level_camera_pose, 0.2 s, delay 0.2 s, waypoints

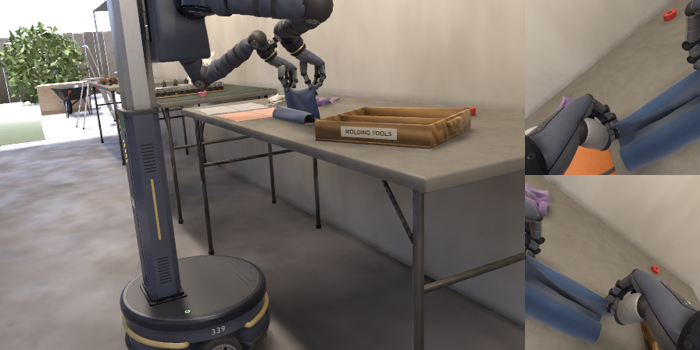R 162 153 1807, -2 100 6, 92 0 39, 0, tips 16 45 122, 21 56 125, 4 55 124, -12 52 121, -28 54 109. L 88 174 1983, 2 100 -6, -92 -1 -40, 0, tips 17 -43 122, 21 -57 125, 4 -55 124, -12 -52 122, -28 -54 109. Base. Camera 1086, -2 25 97, 100 8 0
R541538702498600506592500539000t500500500i500500500m500500500r500500500l500500500 L522544746502600494408499460000t500500500i500500500m500500500r500500500l500500500 B500500500

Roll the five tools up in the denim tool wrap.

R540538702497600506592500539000t501508496i500492497m500499500r500501500l500501500 L522543745503600494408500461000t500491497i499509497m500502499r500499500l500499500
